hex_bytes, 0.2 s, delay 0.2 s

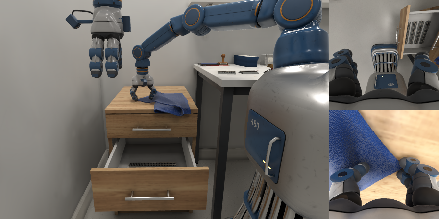R -109 251 1053, -1 100 7, -98 0 -18, 56, tips 0 -40 116, 16 38 118, -15 38 117. L -119 42 487, 0 100 0, -3 0 100, 115, tips 0 72 116, 15 -71 117, -15 -71 117. Camera 563, 0 29 96, 100 0 0

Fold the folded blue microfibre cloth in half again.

8027E4800800800800A2A80081B8008007E18008007E0800800800800800800800000800800800800800800800800800
